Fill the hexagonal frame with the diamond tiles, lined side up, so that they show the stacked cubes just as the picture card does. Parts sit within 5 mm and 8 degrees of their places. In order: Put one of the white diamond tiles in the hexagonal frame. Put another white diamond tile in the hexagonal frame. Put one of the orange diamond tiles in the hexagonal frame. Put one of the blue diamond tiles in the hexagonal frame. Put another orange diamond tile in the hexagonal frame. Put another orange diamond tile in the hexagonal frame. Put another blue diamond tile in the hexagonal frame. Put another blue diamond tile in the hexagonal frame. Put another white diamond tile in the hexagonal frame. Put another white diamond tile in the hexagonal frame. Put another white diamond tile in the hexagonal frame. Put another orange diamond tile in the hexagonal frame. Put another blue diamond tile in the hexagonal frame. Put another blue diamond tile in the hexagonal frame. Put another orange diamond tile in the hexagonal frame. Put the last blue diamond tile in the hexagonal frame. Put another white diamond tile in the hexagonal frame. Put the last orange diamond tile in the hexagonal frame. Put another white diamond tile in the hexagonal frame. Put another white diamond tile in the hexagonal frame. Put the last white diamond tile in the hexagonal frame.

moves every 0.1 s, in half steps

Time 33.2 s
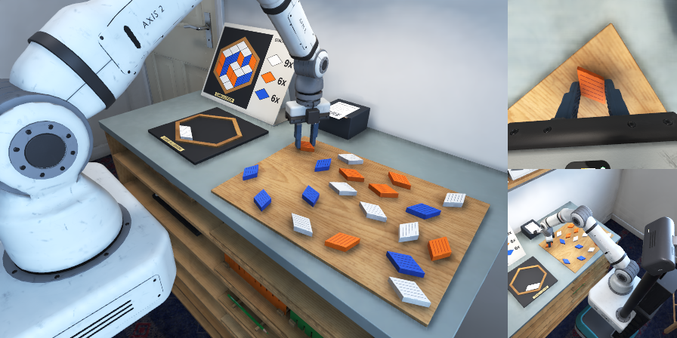C532 R540612450501600500598499522033e494491398

hold
R500500500500500500497
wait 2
R498492498
R498484498
R498472500
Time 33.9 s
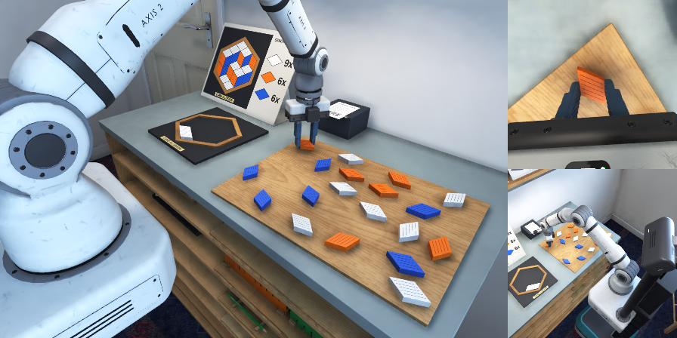C532 R540610450501600500598499522033e494490398

R497462503500502500500
R480456511500508500500
R459458517500514500500
R437468528500518500500
R420480536500522500500
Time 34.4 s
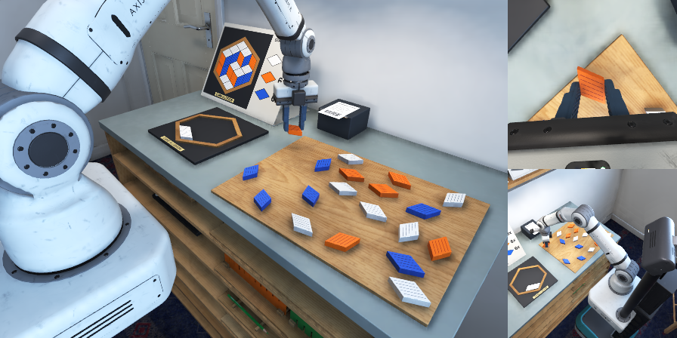C532 R529600455501600500599499511033e487483397

R412490539500526500500
R408496538500530502500
R406500539500532502500
R406500539500534500500
R407498541500534500500
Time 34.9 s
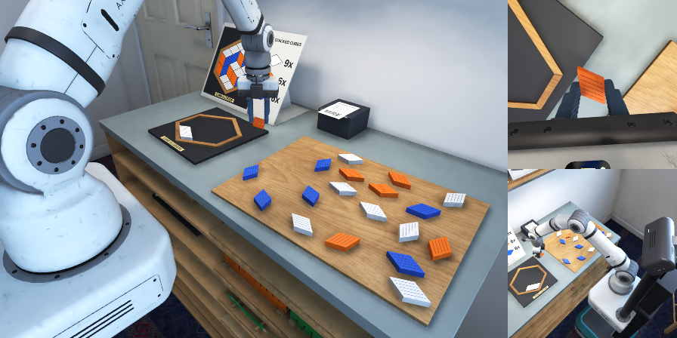C532 R505599466501600500598499481033e474480403

R408498540500534502500
R408500538500536502500
R406500539500536500500
R404498539500534500500
R407498541500534500500
